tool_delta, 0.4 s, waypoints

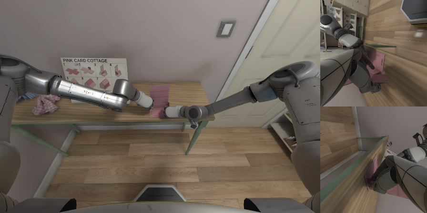R 55 585 475, -11 63 77, -99 0 -15, 0, tips 17 40 133, 19 52 134, 7 49 66, -11 47 60. L -88 535 482, -6 78 63, -91 -31 29, 32, tips 13 -17 134, 16 -82 135, 7 -47 79, -11 -43 70. Base. Head 0 49. Camera 606, 0 75 66, 100 0 0

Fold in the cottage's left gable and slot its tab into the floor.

R503500504500501500500t501534484i508464475m500499502r500500500 L505483486504508489501t500505500i500509500m500500501r500500501 B500500500
